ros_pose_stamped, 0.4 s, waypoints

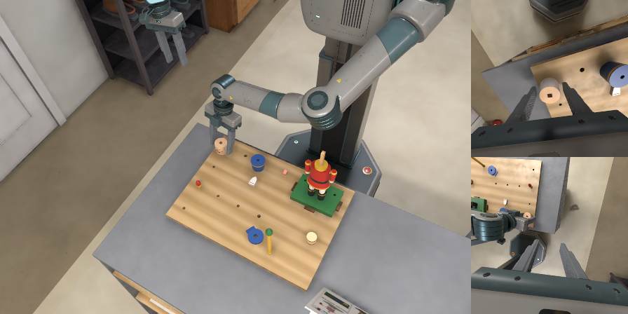R 420 -440 1167, 9 17 -98, 1 -98 -17, 53. L 490 -253 886, 21 -3 -98, 15 99 0, 66. Base. Camera 1194 330 2101, -46 -34 -82, -51 86 -7
right_pose: {position: {x: 0.4201, y: -0.4397, z: 1.1674}, orientation: {x: -0.995, y: -0.002, z: -0.044, w: 0.087}}
right_gripper: {position: 0.0532}
left_pose: {position: {x: 0.4900, y: -0.2535, z: 0.8857}, orientation: {x: 0.074, y: 0.992, z: -0.007, w: 0.106}}
left_gripper: {position: 0.0658}
base: {forward: 0.0000, left: 0.0000, turn_left: 0.000}

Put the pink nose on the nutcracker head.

right_pose: {position: {x: 0.4200, y: -0.4398, z: 1.1674}, orientation: {x: -0.995, y: -0.001, z: -0.044, w: 0.087}}
left_pose: {position: {x: 0.4899, y: -0.2535, z: 0.8858}, orientation: {x: 0.074, y: 0.992, z: -0.009, w: 0.103}}
left_gripper: {position: 0.0347}
base: {forward: -0.0001, left: -0.0001, turn_left: 0.000}
